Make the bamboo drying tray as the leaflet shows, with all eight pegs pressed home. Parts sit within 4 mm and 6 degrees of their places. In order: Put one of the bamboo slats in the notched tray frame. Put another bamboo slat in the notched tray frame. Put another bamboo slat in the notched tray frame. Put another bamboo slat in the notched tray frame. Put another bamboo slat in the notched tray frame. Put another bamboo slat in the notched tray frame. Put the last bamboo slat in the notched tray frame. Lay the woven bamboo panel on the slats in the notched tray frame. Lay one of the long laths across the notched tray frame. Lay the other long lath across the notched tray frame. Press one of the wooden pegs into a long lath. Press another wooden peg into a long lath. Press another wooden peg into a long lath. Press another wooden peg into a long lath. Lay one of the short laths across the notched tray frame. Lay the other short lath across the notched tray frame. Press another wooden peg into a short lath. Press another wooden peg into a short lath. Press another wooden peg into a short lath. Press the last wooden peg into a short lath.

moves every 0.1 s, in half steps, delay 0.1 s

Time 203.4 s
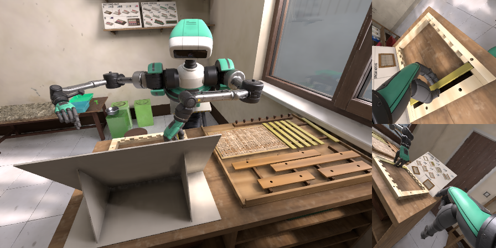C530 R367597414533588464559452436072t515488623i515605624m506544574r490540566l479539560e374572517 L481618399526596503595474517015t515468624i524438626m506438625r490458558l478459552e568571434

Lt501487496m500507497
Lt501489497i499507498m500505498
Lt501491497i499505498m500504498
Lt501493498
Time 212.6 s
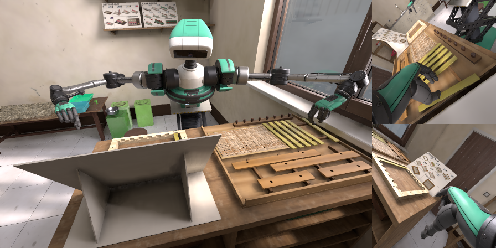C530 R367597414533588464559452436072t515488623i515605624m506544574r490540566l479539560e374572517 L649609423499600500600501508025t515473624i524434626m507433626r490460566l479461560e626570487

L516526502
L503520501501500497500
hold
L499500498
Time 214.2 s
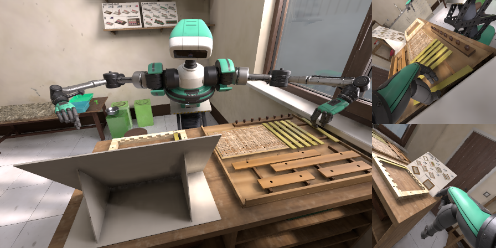C530 R367597414533588464559452436072t515488623i515605624m506544574r490540566l479539560e374572517 L653613423500600500600500508025t515473624i524434626m507433626r490460566l479461560e625571483

hold
hold
hold
hold
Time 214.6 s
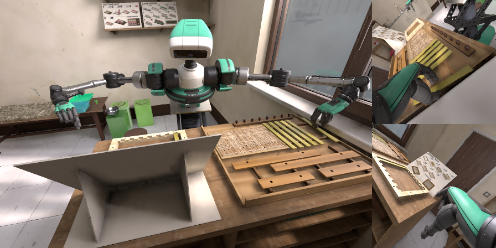C530 R367597414533588464559452436072t515488623i515605624m506544574r490540566l479539560e374572517 L653613423500600500600500508025t515473624i524434626m507433626r490460566l479461560e625571483

hold
hold
hold
hold
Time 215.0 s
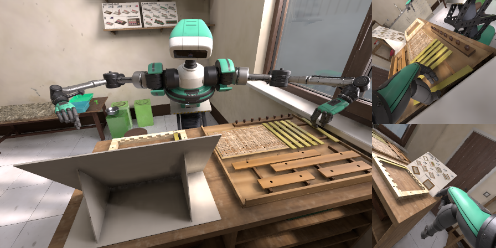C530 R367597414533588464559452436072t515488623i515605624m506544574r490540566l479539560e374572517 L653613423500600500600500508025t515473624i524434626m507433626r490460566l479461560e625571483

hold
hold
hold
hold
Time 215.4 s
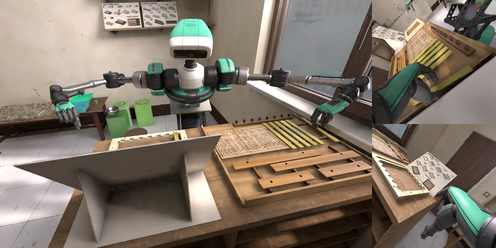C530 R367597414533588464559452436072t515488623i515605624m506544574r490540566l479539560e374572517 L653613423500600500600500508025t515473624i524434626m507433626r490460566l479461560e625571483

hold
hold
hold
hold
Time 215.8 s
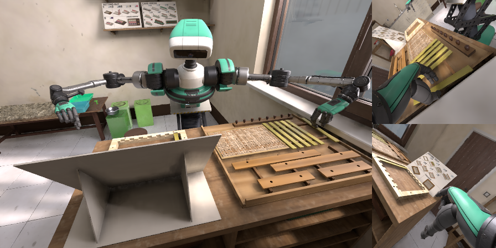C530 R367597414533588464559452436072t515488623i515605624m506544574r490540566l479539560e374572517 L653613423500600500600500508025t515473624i524434626m507433626r490460566l479461560e625571483

hold
hold
hold
hold
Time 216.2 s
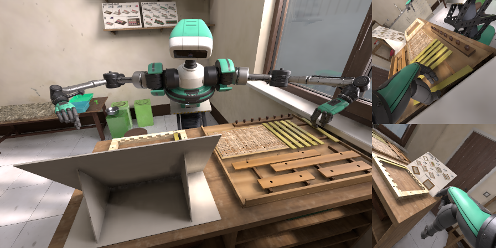C530 R367597414533588464559452436072t515488623i515605624m506544574r490540566l479539560e374572517 L653613423500600500600500508025t515473624i524434626m507433626r490460566l479461560e625571483

hold
L496506500t500501500i500499500m500499500
L490514497t500503500i500497500m500497500
L493514498
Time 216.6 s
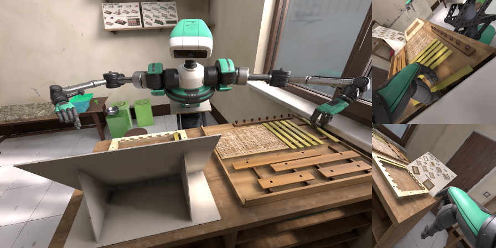C530 R367597414533588464559452436072t515488623i515605624m506544574r490540566l479539560e374572517 L652614423500600500600500508026t515474624i524433626m507433626r490460566l479461560e625572483

L496508500
L494504500
L485502500
L480498499
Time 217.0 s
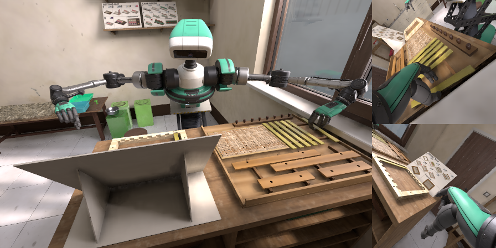C530 R367597414533588464559452436072t515488623i515605624m506544574r490540566l479539560e374572517 L651616423500600500600500508031t515476624i524431626m507430626r490460566l479461560e625572485

L478498498
L480500499
L482500498
L494504500
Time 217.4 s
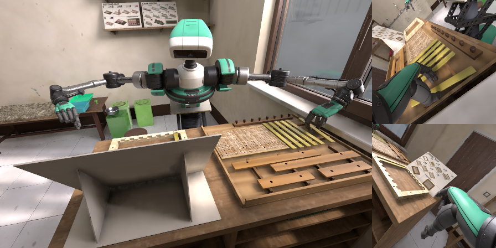C530 R367597414533588464559452436072t515488623i515605624m506544574r490540566l479539560e374572517 L646616423500600500600500508031t515476624i524431626m507430626r490460566l479461560e626573488

L506508500
L509508501
hold
hold
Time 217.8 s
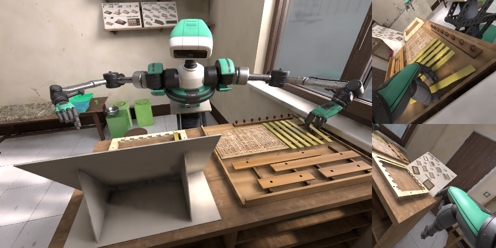C530 R367597414533588464559452436072t515488623i515605624m506544574r490540566l479539560e374572517 L647617422500600500600500508031t515476624i524431626m507430626r490460566l479461560e626573488

L500500500
hold
hold
hold
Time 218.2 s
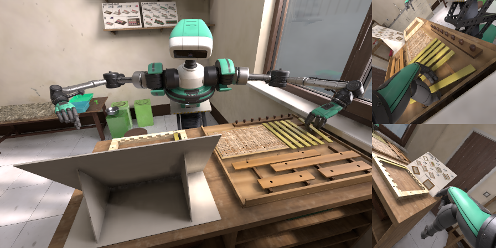C530 R367597414533588464559452436072t515488623i515605624m506544574r490540566l479539560e374572517 L647618422500600500600500508031t515476624i524431626m507430626r490460566l479461560e626573488

hold
hold
Lt500495500i500506500m500505500
Lt500494500m500506500
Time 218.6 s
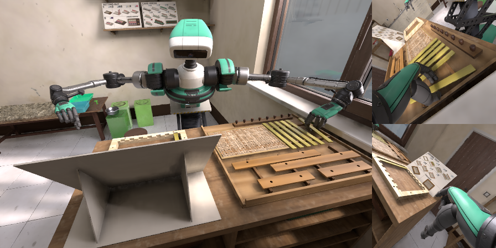C530 R367597414533588464559452436072t515488623i515605624m506544574r490540566l479539560e374572517 L647618422500600500600500508030t515476624i524431626m507430626r490460566l479461560e626573488

Li500506500m500506500
Lt500495500i500504500m500504500
Lt501493498i499505498m499504498r500500499
Lt502483495i498509497m499508496r500500497l500500498
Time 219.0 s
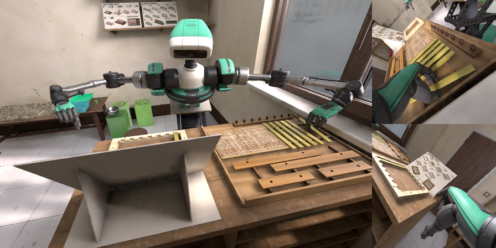C530 R367597414533588464559452436072t515488623i515605624m506544574r490540566l479539560e374572517 L647618422500600500600500508018t515470625i524438626m507437626r490460566l479461560e626573488

Lt502478492i498511496m499511495l501500497
Lt502480493i499510497m500509496r500500497
L500492500r500500497l501499498
L500474500t501482494m500509497r500500497l501500498
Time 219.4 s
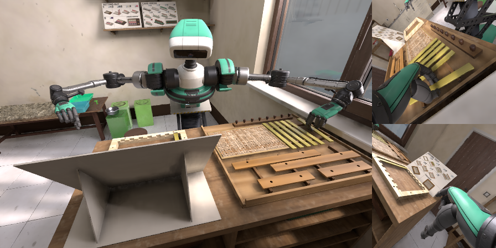C530 R367597414533588464559452436072t515488623i515605624m506544574r490540566l479539560e374572517 L647617422500600500600500508015t515468624i524439625m506438625r490460563l479460557e626573488

L487458499t501483494m499508497r500500497l500500498
L455452496499498498500t501485495i498509497m499507497r500500497l500500498
L426460492500498496500t501486496i498508498l500500498
L405476488500498496500t501487496i499507498m500506498r500499498l500499498
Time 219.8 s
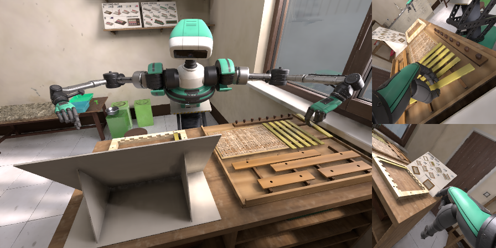C530 R367597414533588464559452436072t515488623i515605624m506544574r490540566l479539560e374572517 L641609422501600500600499509015t515468624i524439625m506438625r490460559l479460554e627571490

L394492486500498496500t501488496l500499498
L389500485500498496500m500505498r500499498
L389500485t501489497i499506498r499499499l500499499
L386500484499500498500l500499499
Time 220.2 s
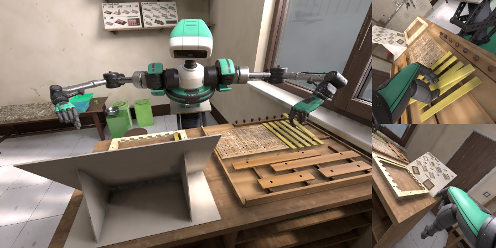C530 R367597414533588464559452436072t515488623i515605624m506544574r490540566l479539560e374572517 L619608419506600501599494510016t515469624i524439625m507438625r490459557l478459552e628571497

L386500482500498496500t501488497r499498499e500494489
L386500484500498496500e497496482
L388498484499498496500
L389500485499498496500
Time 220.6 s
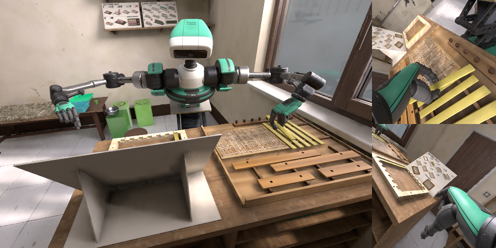C530 R367597414533588464559452436072t515488623i515605624m506544574r490540566l479539560e374572517 L596607415509600501599491511016t515469624i524439625m507438625r490457556l478458551e628570495

L388498484500498496500
L386498484500498496500
L386500482499498496500t501489497
L388498484499498496500m499504499
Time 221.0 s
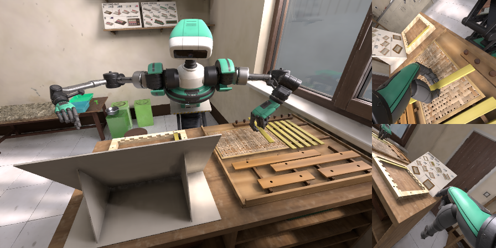C530 R367597414532588464559452436072t515488623i515605624m506544574r490540566l479539560e374572517 L572607412513599501598487512016t515469624i524439625m507438625r490457556l478458551e625572485

L391498485500500496500e471500432
L391498485500500496500i499505498
L390498483500498496500
L388500484499498496500
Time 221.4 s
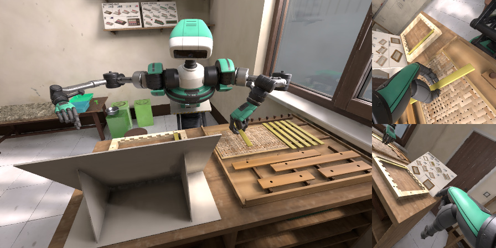C530 R367597414532588464559452436072t515488623i515605624m506544574r490540566l479539560e374572517 L549607408517598502598483512016t515469624i524439625m506438625r490457556l478458551e619572471

L390500483498498494500
L391500485t501488497i499506499m500506498e436490429
L390498487500498496500i499506498e431486433
L389500485500498496500e421488434
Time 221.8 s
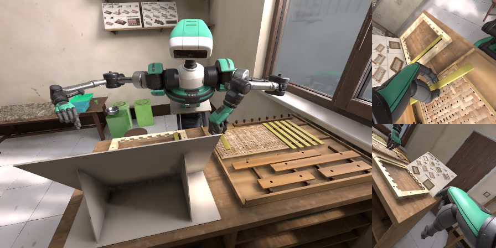C530 R367597414532588464559452436072t515488623i515605624m506544574r490540566l479539560e374572517 L526607405521598502597479514016t515469624i524438625m506438625r490457556l478458551e607572454

L388500484498498494500t500490497i499506498m500505498e414490439
L390500483498498494500t500491497i499505499m500504498e411488447
L391500485e405488454
L389500485499498496500e399486460
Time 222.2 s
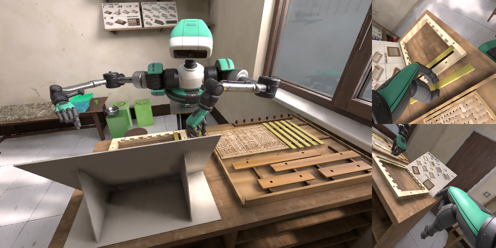C530 R367597414532588464559452435072t515488623i515605624m506544574r490540566l479539560e374572517 L502608401525597503595474515016t514469624i523439625m506438625r490457556l478458551e589569441

L392500487499498496500t501489497m500505498e395486468
L395502485499500496500t501488497i499506498e394488477
L406506485499500496500
L427518490
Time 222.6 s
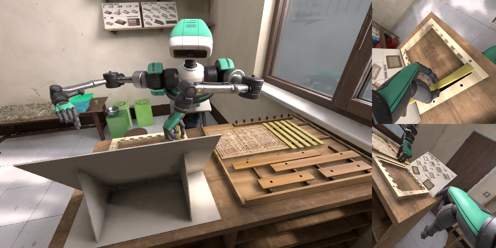C530 R367597414532588464559452435072t515488623i515605624m506544574r490540566l479539560e374571517 L480608398529596503594471516016t514469624i523439625m506438625r490457556l478458551e566567434

L452526493499498498500
L479528495
L496522500t501490497
L503512501i500505498
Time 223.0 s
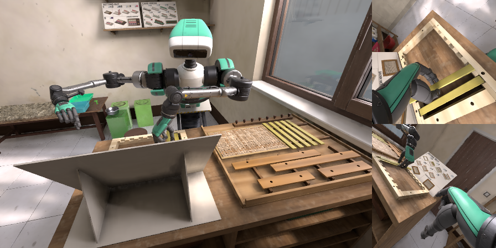C530 R367597414533588464559452436072t515488623i515605624m506544574r490540566l479539560e374571517 L471613397530595504594469517016t514469624i523439625m506438625r490457556l478458551e554568433

hold
hold
Lt501488497i499506499
Lt501487496i499506498m499506498
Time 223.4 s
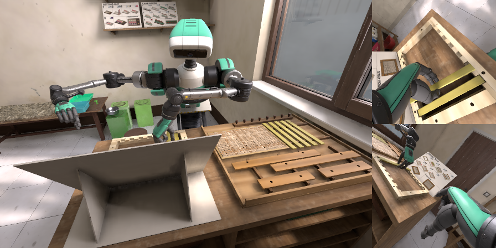C530 R367597414533588464559452436072t515488623i515605624m506544574r490540566l479539560e374571517 L471614397530595503594470517016t514469624i524439625m507438625r490457556l478458551e555569433

Li499507498
Li499506498
Lt502488497m500506498
hold
